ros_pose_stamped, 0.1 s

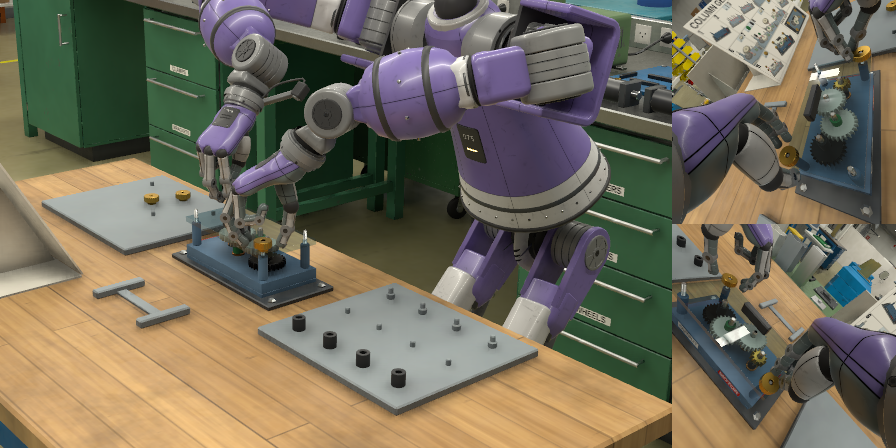R 488 -95 97, 3 -1 -100, 94 33 2, 0, tips 11 45 120, 26 54 127, 6 51 125, -10 43 56. L 551 90 95, 1 0 -100, -65 76 0, 37, tips 16 -21 124, 24 -73 125, 6 -72 125, -10 -40 66. Base. Camera 1408 1310 662, -59 -73 -34, -78 63 1
right_pose: {position: {x: 0.4882, y: -0.0946, z: 0.0968}, orientation: {x: 0.577, y: 0.817, z: 0.004, w: 0.015}}
right_gripper: {position: 0.0000}
right_thumb: {thumb_x: 0.0111, thumb_y: 0.0452, thumb_z: 0.1205}
right_index: {index_x: 0.0259, index_y: 0.0542, index_z: 0.1268}
right_middle: {middle_x: 0.0058, middle_y: 0.0514, middle_z: 0.1246}
right_ring: {ring_x: -0.0098, ring_y: 0.0433, ring_z: 0.0556}
left_pose: {position: {x: 0.5508, y: 0.0903, z: 0.0955}, orientation: {x: -0.345, y: 0.939, z: 0.001, w: 0.003}}
left_gripper: {position: 0.0369}
left_thumb: {thumb_x: 0.0157, thumb_y: -0.0205, thumb_z: 0.1239}
left_index: {index_x: 0.0241, index_y: -0.0726, index_z: 0.1251}
left_middle: {middle_x: 0.0063, middle_y: -0.0724, middle_z: 0.1250}
left_ring: {ring_x: -0.0100, ring_y: -0.0403, ring_z: 0.0658}
base: {forward: 0.0000, left: 0.0000, turn_left: 0.000}

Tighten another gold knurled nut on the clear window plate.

right_pose: {position: {x: 0.4765, y: -0.0889, z: 0.0928}, orientation: {x: 0.544, y: 0.839, z: -0.002, w: 0.005}}
right_thumb: {thumb_x: 0.0161, thumb_y: 0.0462, thumb_z: 0.1195}
right_index: {index_x: 0.0229, index_y: 0.0532, index_z: 0.1238}
right_middle: {middle_x: 0.0058, middle_y: 0.0544, middle_z: 0.1226}
right_ring: {ring_x: -0.0098, ring_y: 0.0413, ring_z: 0.0616}
left_pose: {position: {x: 0.5497, y: 0.0904, z: 0.0962}, orientation: {x: -0.345, y: 0.939, z: 0.001, w: 0.004}}
left_thumb: {thumb_x: 0.0153, thumb_y: -0.0204, thumb_z: 0.1236}
left_index: {index_x: 0.0240, index_y: -0.0727, index_z: 0.1251}
left_middle: {middle_x: 0.0058, middle_y: -0.0719, middle_z: 0.1250}
left_ring: {ring_x: -0.0100, ring_y: -0.0404, ring_z: 0.0655}
base: {forward: -0.0001, left: -0.0001, turn_left: 0.000}
